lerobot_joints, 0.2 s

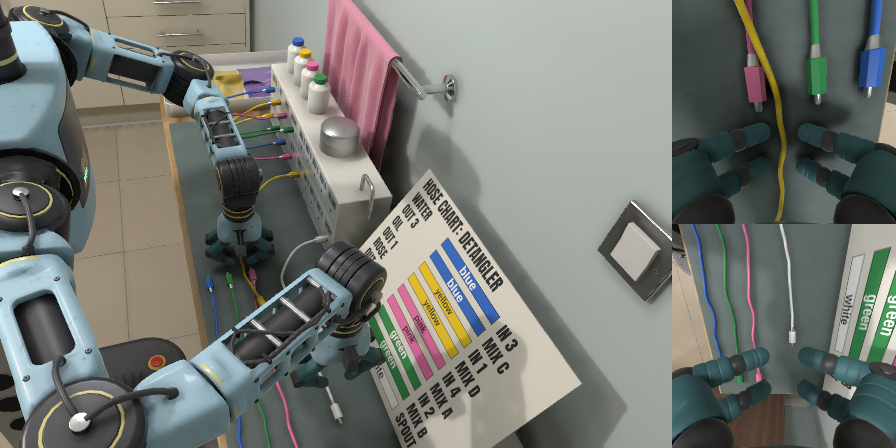R joints 75 82 -76 111 87 -89 29, 417 -384 910, 0 0 -100, 100 0 0, 24, tips 19 -20 109, 19 20 109, -19 20 109, -19 -20 109. L joints 65 15 -91 101 65 -87 77, 358 -25 785, 0 0 -100, -98 17 0, 23, tips 19 20 109, 19 -20 109, -19 -20 109, -19 20 109. Torso joints 658. Base. Camera 224 -723 1590, 31 65 -69, 93 -34 10
{"right_j1.pos": 74.9, "right_j2.pos": 82.2, "right_j3.pos": -76.3, "right_j4.pos": 111.3, "right_j5.pos": 87.4, "right_j6.pos": -89.4, "right_j7.pos": 28.9, "right_grip.pos": 22, "right_thumb_x.pos": 18.6, "right_thumb_y.pos": -20.0, "right_thumb_z.pos": 109.0, "right_index_x.pos": 18.6, "right_index_y.pos": 20.3, "right_index_z.pos": 109.3, "right_middle_x.pos": -18.6, "right_middle_y.pos": 20.3, "right_middle_z.pos": 108.9, "right_ring_x.pos": -18.6, "right_ring_y.pos": -20.3, "right_ring_z.pos": 109.3, "left_j1.pos": 65.1, "left_j2.pos": 14.8, "left_j3.pos": -91.1, "left_j4.pos": 101.4, "left_j5.pos": 64.8, "left_j6.pos": -87.3, "left_j7.pos": 77.5, "left_grip.pos": 21, "left_thumb_x.pos": 18.5, "left_thumb_y.pos": 19.8, "left_thumb_z.pos": 109.3, "left_index_x.pos": 18.6, "left_index_y.pos": -19.9, "left_index_z.pos": 109.1, "left_middle_x.pos": -18.6, "left_middle_y.pos": -20.0, "left_middle_z.pos": 108.7, "left_ring_x.pos": -18.6, "left_ring_y.pos": 19.8, "left_ring_z.pos": 108.8, "t1.pos": 658.3, "forward.pos": 0.0, "left.pos": 0.0, "turn_left.pos": 0.0}

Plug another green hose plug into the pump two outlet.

{"right_j1.pos": 74.9, "right_j2.pos": 82.3, "right_j3.pos": -76.3, "right_j4.pos": 111.3, "right_j5.pos": 87.4, "right_j6.pos": -89.4, "right_j7.pos": 28.9, "right_grip.pos": 22, "right_thumb_x.pos": 18.6, "right_thumb_y.pos": -20.4, "right_thumb_z.pos": 109.0, "right_index_x.pos": 18.6, "right_index_y.pos": 20.8, "right_index_z.pos": 108.8, "right_middle_x.pos": -18.6, "right_middle_y.pos": 20.6, "right_middle_z.pos": 108.8, "right_ring_x.pos": -18.6, "right_ring_y.pos": -20.9, "right_ring_z.pos": 108.6, "left_j1.pos": 65.1, "left_j2.pos": 14.8, "left_j3.pos": -91.1, "left_j4.pos": 101.4, "left_j5.pos": 64.8, "left_j6.pos": -87.3, "left_j7.pos": 77.5, "left_grip.pos": 12, "left_thumb_x.pos": 18.5, "left_thumb_y.pos": 14.8, "left_thumb_z.pos": 109.3, "left_index_x.pos": 18.6, "left_index_y.pos": -14.9, "left_index_z.pos": 109.1, "left_middle_x.pos": -18.6, "left_middle_y.pos": -15.0, "left_middle_z.pos": 108.7, "left_ring_x.pos": -18.6, "left_ring_y.pos": 14.8, "left_ring_z.pos": 108.9, "t1.pos": 658.3, "forward.pos": 0.0, "left.pos": 0.0, "turn_left.pos": 0.0}
